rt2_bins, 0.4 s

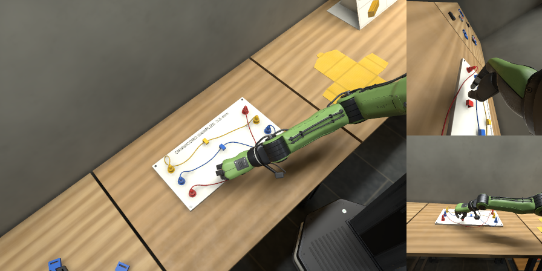R 491 -392 62, 25 -40 -88, 97 8 24, 0, tips 15 34 125, 17 55 126, 7 44 74, -10 40 66. Base. Camera 684 17 1104, -16 -48 -86, -91 41 -6

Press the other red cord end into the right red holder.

0 137 151 122 110 162 141 254 128 133 128 128 127 128 128 128 128 128 128 128 128 128 128
